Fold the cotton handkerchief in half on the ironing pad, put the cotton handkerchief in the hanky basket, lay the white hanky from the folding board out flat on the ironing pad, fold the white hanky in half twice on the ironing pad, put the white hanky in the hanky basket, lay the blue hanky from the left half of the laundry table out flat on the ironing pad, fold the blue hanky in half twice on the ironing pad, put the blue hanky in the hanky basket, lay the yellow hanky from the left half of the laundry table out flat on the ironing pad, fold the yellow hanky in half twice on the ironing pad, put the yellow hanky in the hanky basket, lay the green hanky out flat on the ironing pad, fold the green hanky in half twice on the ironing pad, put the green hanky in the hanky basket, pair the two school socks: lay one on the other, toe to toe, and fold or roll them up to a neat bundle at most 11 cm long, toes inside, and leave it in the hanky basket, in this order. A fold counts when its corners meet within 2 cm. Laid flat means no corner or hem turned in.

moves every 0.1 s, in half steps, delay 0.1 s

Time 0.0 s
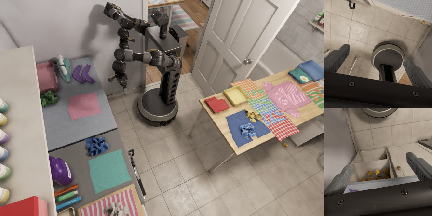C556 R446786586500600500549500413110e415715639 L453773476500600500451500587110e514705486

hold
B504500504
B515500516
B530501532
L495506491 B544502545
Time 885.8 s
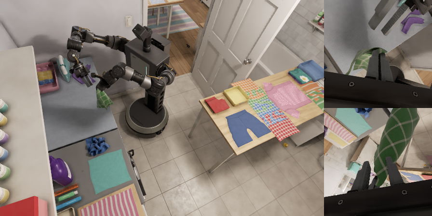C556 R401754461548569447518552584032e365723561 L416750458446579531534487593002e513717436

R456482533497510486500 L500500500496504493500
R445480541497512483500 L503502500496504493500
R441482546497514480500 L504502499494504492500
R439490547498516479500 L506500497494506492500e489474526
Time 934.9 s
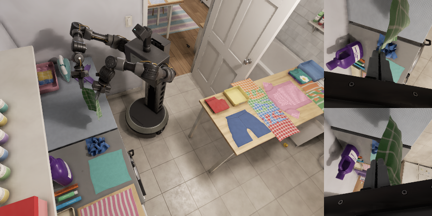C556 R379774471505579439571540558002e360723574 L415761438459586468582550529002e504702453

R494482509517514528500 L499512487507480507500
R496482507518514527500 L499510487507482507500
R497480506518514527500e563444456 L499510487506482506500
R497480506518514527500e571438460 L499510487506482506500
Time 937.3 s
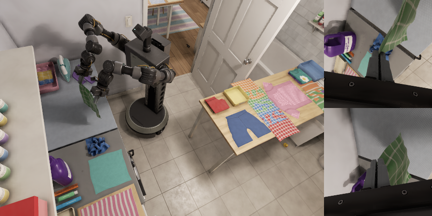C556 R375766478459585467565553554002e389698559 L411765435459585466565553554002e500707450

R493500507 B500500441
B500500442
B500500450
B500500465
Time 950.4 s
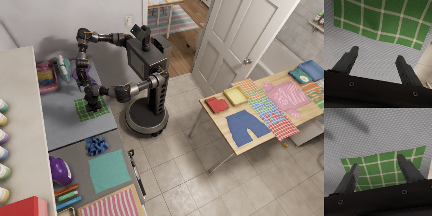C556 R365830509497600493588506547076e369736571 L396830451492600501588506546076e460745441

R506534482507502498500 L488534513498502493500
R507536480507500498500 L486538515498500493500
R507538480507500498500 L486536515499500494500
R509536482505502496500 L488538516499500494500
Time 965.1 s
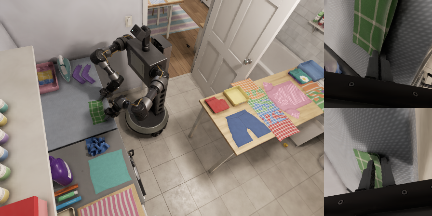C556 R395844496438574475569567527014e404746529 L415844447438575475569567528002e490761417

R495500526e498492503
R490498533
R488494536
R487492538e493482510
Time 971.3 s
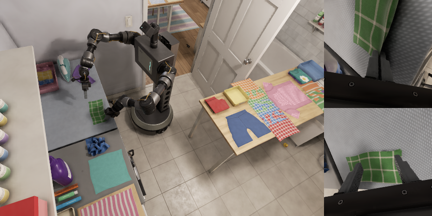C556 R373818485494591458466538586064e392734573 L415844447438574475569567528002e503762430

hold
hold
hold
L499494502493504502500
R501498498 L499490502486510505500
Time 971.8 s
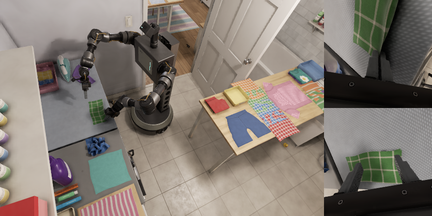C556 R372818485494591458466538586064e392734573 L415844446438574475569567528002e503762430

R504496495 L499486504478516506500
R504496495503500500500 L498482506474518508500
R505496496 L497480508470520510500
R505496496 L498480506470520510500
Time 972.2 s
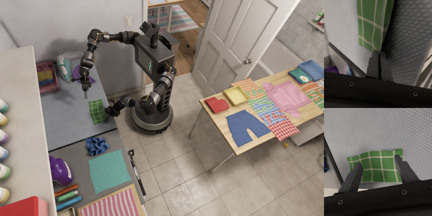C556 R373817484494591459466537587064e393734571 L414841447431567471568573508002e505762430

R504496495 L498482509470520510500
R504496495503500500500 L496480512470520507500
R504496495 L495480514468520506500
R504496495 L492476517466518505500
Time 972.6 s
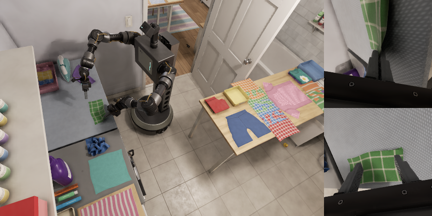C556 R374816483494591460466536587064e393734570 L414838449424557468563576486002e507763429

R504498495 L492478517466516505500e500516497
R505496496502498501500 L492476521466516505500e505526496
R505496496e505498496 L493478520465516504500e507530498
R504496495503500500500e507498490 L492478521465516504500e501526498
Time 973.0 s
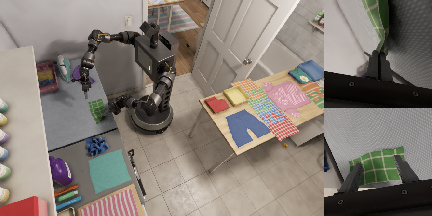C556 R374816483494592461465535587064e395734569 L412833453418547466558572461002e507765429

R504496495 L490478523466516502500e492522501
R502498497 L490480523466516502500e486518505
R502496497503500500500 L489482522464514501500e476516509
R504496495 L489486524464512498500e469516514
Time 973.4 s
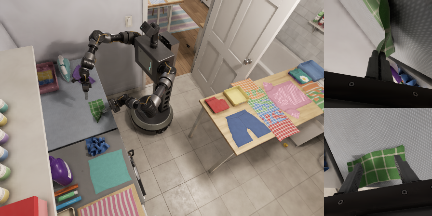C556 R375815482495592462466534588064e396733567 L411829457413536465550558436002e505771430

R505496494 L489488524464512495500e465514516
R504498495 L488488526464512495500e459512522
R502496497502498501500 L488488526464510495500e451508528
R505498496503498500500 L487490528464510495500e446508532
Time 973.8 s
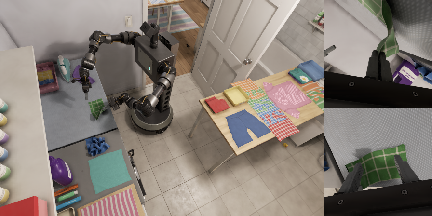C556 R376814480495593463466533588064e397733566 L409826462412530464546541421002e500773432

R505496496 L488488526465510494500e449506532
R504496495 L486488525465510494500e446506535
R502496497502500501500 L489490522466508495500e452512537
R504498498503500500506 L490494520469508494500e460524530
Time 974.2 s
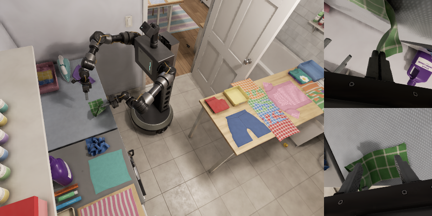C556 R377814479495593464465532588064e399733564 L406824468410524464540515410002e487775441

L492494517477506498500e476526522
R502498497 L494494511484504498500e488522513
hold
hold
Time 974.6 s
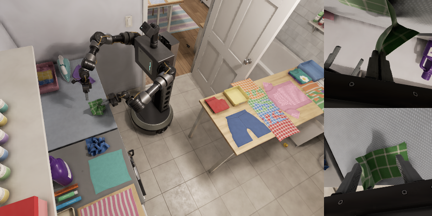C556 R377813479495594465465531588070e400733563 L405823471409521464537501407002e484778443

hold
hold
hold
hold
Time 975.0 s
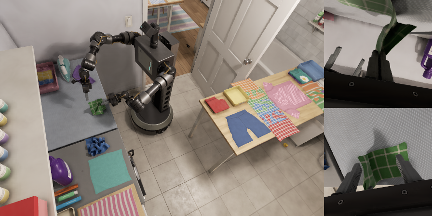C556 R377813479495594465465531588070e400733563 L405823471409521464537500407002e484779444

hold
hold
hold
hold
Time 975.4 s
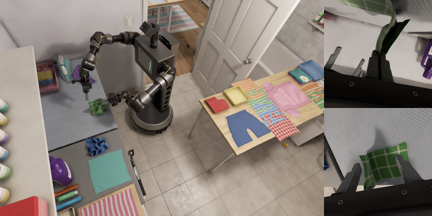C556 R377813479495594465465531588070e400733563 L405823471409521464537500407002e484779444

hold
hold
hold
hold
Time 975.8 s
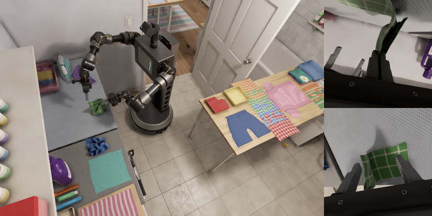C556 R377813479495594465465531588070e400733563 L405823471409521464537500407002e484779444

hold
hold
hold
L499500502
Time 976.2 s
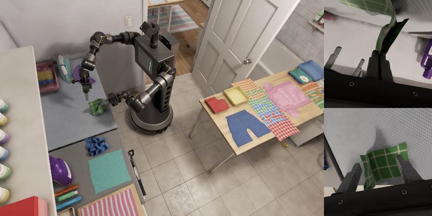C556 R377813479495594465465531588070e400733563 L405823471409521464537500407002e484779444

L496500505 B500500501
R502500497 L495500506498502499500 B500500505
R507500490500498500500 L494500508 B500500509
R512500484 L494498508500504500500 B500500513
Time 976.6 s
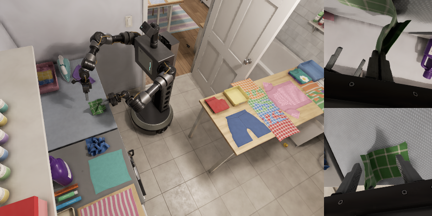C556 R378813477496594465464531588070e400733561 L405823471409521463537500407002e485778443

R513500483500496500500 L490500513 B500500516
R512500484 L485500516500504500500 B500500518
R511500486500496500500 L478500524500506500500 B500500520
R509498492 L475498526500508500500 B500500521
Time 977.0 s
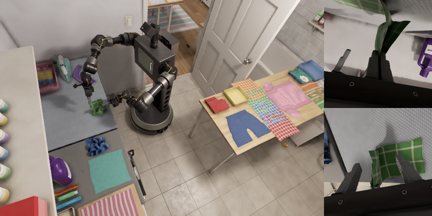C556 R385813468498594465459531586070e403734554 L408823468410521461539500408002e490778442

R505498494 L474500530500508500500 B500500521
R504498496 L472500531500508500500 B500500521
R500500500 L472500531500508500500 B500500519
R496500504 L471500531500508500500 B500500516
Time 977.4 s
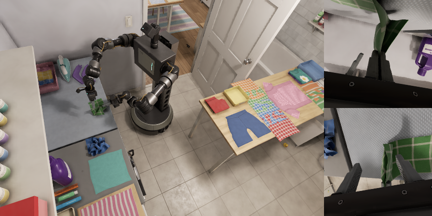C556 R394813459501594465452531582070e406734545 L409823467411521460541500409002e498779441

R492500509499502501500 L474500530500508500500 B500500513
R489500511 L476498527500508500500 B500500509
R487498515500504500500 L481498521500506500500 B500500505
R484498515 L484500515500504500500
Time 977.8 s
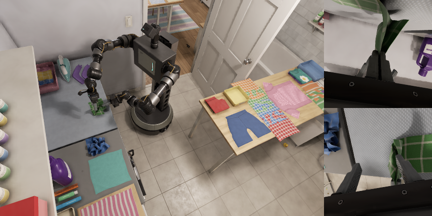C556 R397813455501594465450531581070e406734542 L408823468410521461539500408002e502781442

R486500514500504500500 L486500514500504500500
R489500511 L490500510
R494500508 L496500507500502500500
L499500504
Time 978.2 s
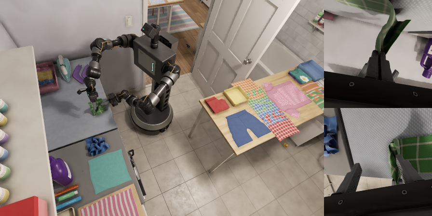C556 R395813458500594465451531582070e403733544 L405823471409521464537500407002e502782442

hold
hold
R504498507506502500496
R510496516513504502500
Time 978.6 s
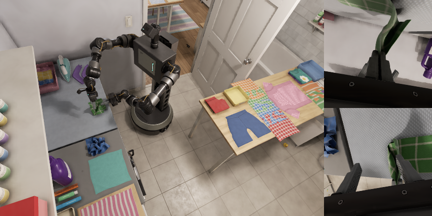C556 R394813458500594465452531582070e403733544 L405823471409521464537500407002e502782443

R515496524521506502495
R519496531524508502495
R521494533527510502495
R521494533528510503495e549504467
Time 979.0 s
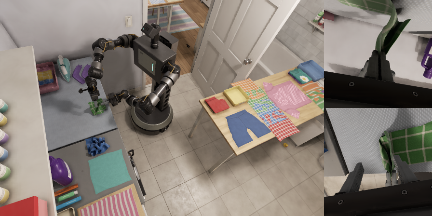C556 R398812464498598481456516589059e411730540 L405823471409521464537500407002e502782443

R522500531528508503495e551516461
R526506527527508502495e553524460
R528512523525508500495
R529516519524506499495
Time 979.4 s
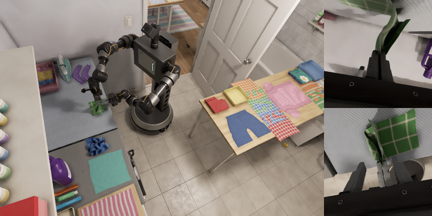C556 R403813470496600500462498592049e421734532 L405823471409521464537500407002e502782443

R520522514517504500495
R510524507508502500495
R503522506503500500495
R500516503500500500495
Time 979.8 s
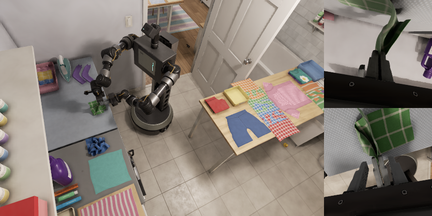C556 R406817471497600508463491593039e426738528 L405823471409521464537500407002e502782443

R499508501500500500495
hold
hold
hold
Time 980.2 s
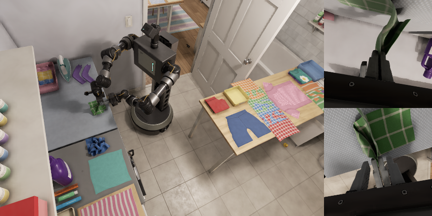C556 R406819472497600508463491593034e426739528 L405823471409521464537500407002e502782443

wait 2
R501506501
R503514503
R503522503
R501526504
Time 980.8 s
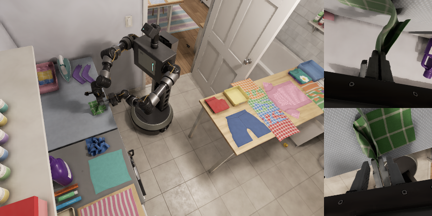C556 R406820472497600508463491593034e425740528 L405823471409521464537500407002e502782443

R501530504
R500530503
R500530503
R499530501
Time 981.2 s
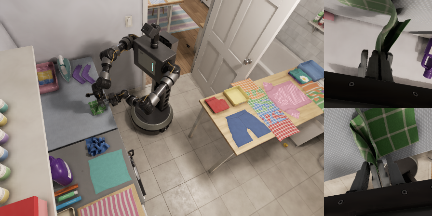C556 R406826473497600508463491593034e423742528 L405823471409521464537500407002e502782443

R500530503
R500530503
R500528503
R500524503
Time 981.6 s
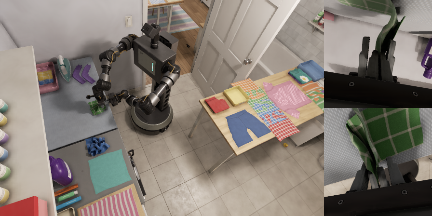C556 R406832473497600508463491593034e421746528 L405823471409521464537500407002e502782443

R499518501
R499512501
hold
R500502500
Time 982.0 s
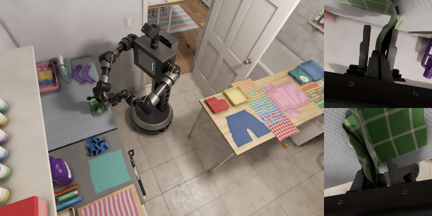C556 R406836473497600508463491593034e421749528 L405823471409521464537500407002e502782443

hold
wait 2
R496500499499500501500
R489502497499500504500
R483504494499500504500e501518496
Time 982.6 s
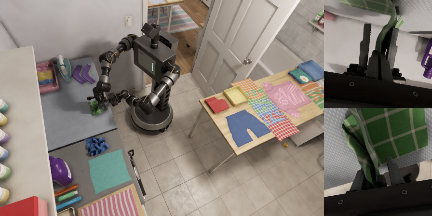C556 R406837473496600508463491593034e420749528 L405823471409521464537500407002e502782443

R482506490497500506500
R479506490497500508500
R479504490496498513500
R480500488493498513500
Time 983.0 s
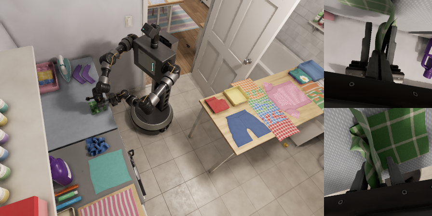C556 R401838471491599506464491593034e421752527 L405823471409521464537500407002e502782443

R479496487490498513496
R479494487490500513500
R479494487489500511500
R482492487490500510500e483502508
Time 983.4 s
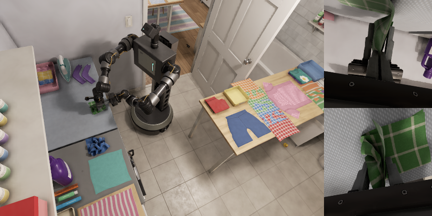C556 R398837469483599501463493593030e420751528 L405823471409521464537500407002e502782443

R482492490493498507500
R489496494496500504500
R494498497
hold
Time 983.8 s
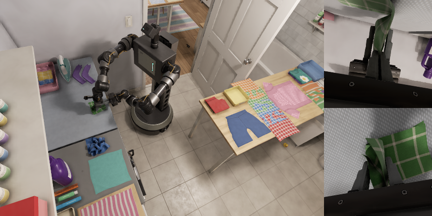C556 R394836467478597495463496593030e417751529 L405823471409521464537500407002e502782443

hold
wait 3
R499500499499500499495
R496500496496500499500
R493500496496500499495
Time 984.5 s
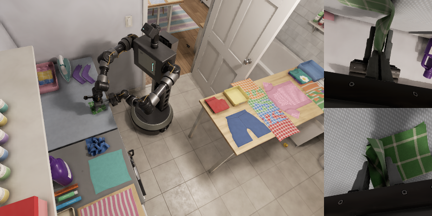C556 R394836466478597494464498593028e416751530 L405823471409521464537500407002e502782443

R493498496496500499495
R490498496494500497495
R490496496492500497495
R487496496492500497495
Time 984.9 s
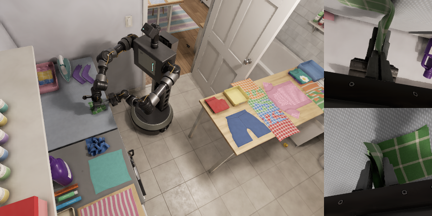C556 R392836465480597490463502593018e413750532 L405823471409521464537500407002e502782443

R487494496494500497495
R486494494496500499495
R489496494496500499500
R492498497
